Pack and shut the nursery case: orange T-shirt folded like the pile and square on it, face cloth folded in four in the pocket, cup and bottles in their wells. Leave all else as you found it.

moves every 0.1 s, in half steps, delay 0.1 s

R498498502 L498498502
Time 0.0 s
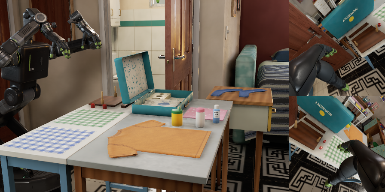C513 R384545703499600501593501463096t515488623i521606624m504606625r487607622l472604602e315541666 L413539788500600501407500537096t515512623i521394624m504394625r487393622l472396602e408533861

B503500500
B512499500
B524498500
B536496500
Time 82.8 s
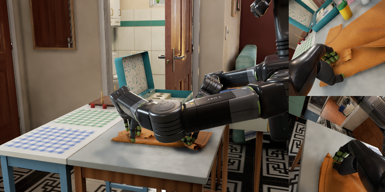C513 R543609528490599491427487433003t515541623i520558625m504558624r487554622l472556609e587571625 L491613557501600508477508403049t515485624i521421626m504421625r487421622l472418609e518568462

L503498508t500507500i500493500m500493500r500493500l500494500
L503498510t501502500i500498500m500498500r500498500l500498500
L503500508498500502500t501507500i500493500m500493500r500493500l501496500
L503500506496500502500t500502500i500498499m500498500r500499500l500499500
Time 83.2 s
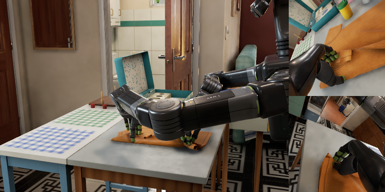C513 R543609528490599491427487433003t515541623i520558625m504558624r487554622l472556609e587571625 L491613558501600507477507403059t515490624i521416626m504416625r487415622l472414609e518567464

L505498506t500508500i500492499m500493500r500493500l500496499
L505498507t500503500i500496499m500498500r500498500
L505498507t500509500i500490500m500492500r500493500l500494498
L503498508498502500500t500501500i500495500m500498500r500499500l500497499
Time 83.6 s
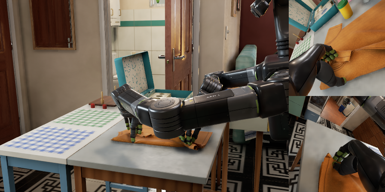C513 R543609528490599491427487433003t515541623i520558625m504558624r487554622l472556609e587571625 L492613560500600505477505403070t515496624i521410625m504411625r487410622l472410609e518567466

L503498508t500505500i500491500m500493500r500494500l500495498
L505496507t500501500i500498500m500497500r500497499
L505498507t500507500i500495500m500491500r500492499l500493497
L505498507t500502500i500501500m500496500r500498500l500498499
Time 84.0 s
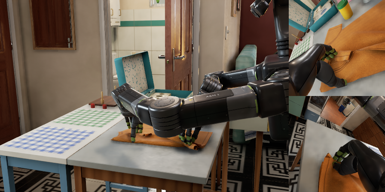C513 R543609528490599491427487433003t515541623i520558625m504558624r487554622l472556609e587571625 L492613561500600504476504403082t515501624i521403625m504405625r487405622l472404607e518567467

L505498507t500507500i500495500m500493500r500493500l500495498
L505498507t500508499i500493499m500492500r501494500l500494497
Lm500490500r500493500
Lm500494500r500496500
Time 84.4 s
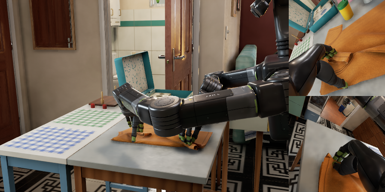C513 R543609528490599491427487433003t515541623i520558625m504558624r487554622l472556609e587571625 L493613563500600504476504403096t515510624i521396625m504396625r487397622l472398603e518567469

Lr500498500
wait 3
L502498500498500500500
Lm501500500
hold
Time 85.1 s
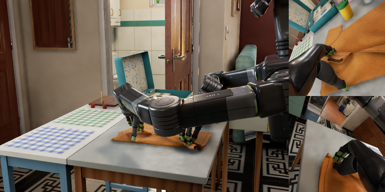C513 R543609528490599491427487433003t515541623i520558625m504558624r487554622l472556609e587571625 L493613563500600504476504403096t515512623i521394624m504393625r487394622l472396602e518567469

hold
L502492498504502500500t500499501i500501501m500502500r500501500l500501501
L502486498506504499500t500497501i500503501m500505500r500503500l500502501
L502484498508504499500m499504500
